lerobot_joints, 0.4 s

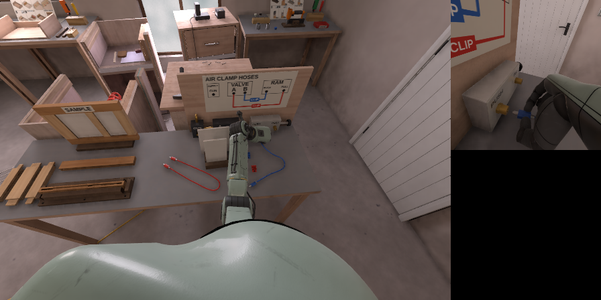R joints -25 27 75 -37 -74 93, 761 185 842, 40 20 -90, 52 -86 4, 3, tips 22 39 128, 25 68 130, 8 54 74, -14 52 66. Torso joints 629. Base. Head 28 53. Camera 95 35 1601, 53 28 -80, 47 -88 0
{"j1.pos": -24.6, "j2.pos": 27.4, "j3.pos": 74.5, "j4.pos": -37.4, "j5.pos": -74.3, "j6.pos": 93.3, "grip.pos": 2, "thumb_x.pos": 21.5, "thumb_y.pos": 39.4, "thumb_z.pos": 128.4, "index_x.pos": 25.1, "index_y.pos": 68.4, "index_z.pos": 130.5, "middle_x.pos": 8.3, "middle_y.pos": 54.3, "middle_z.pos": 74.2, "ring_x.pos": -13.6, "ring_y.pos": 52.2, "ring_z.pos": 66.1, "t1.pos": 629.0, "forward.pos": 0.0, "left.pos": 0.0, "turn_left.pos": 0.0, "pan.pos": 28.4, "tilt.pos": 53.3}

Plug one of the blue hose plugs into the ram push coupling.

{"j1.pos": -25.6, "j2.pos": 29.6, "j3.pos": 70.5, "j4.pos": -39.6, "j5.pos": -75.2, "j6.pos": 97.6, "grip.pos": 0, "thumb_x.pos": 24.2, "thumb_y.pos": 51.4, "thumb_z.pos": 122.7, "index_x.pos": 26.6, "index_y.pos": 57.7, "index_z.pos": 124.7, "middle_x.pos": 8.3, "middle_y.pos": 54.3, "middle_z.pos": 75.2, "ring_x.pos": -13.6, "ring_y.pos": 52.2, "ring_z.pos": 67.1, "t1.pos": 629.0, "forward.pos": 0.0, "left.pos": 0.0, "turn_left.pos": 0.0, "pan.pos": 28.3, "tilt.pos": 53.3}
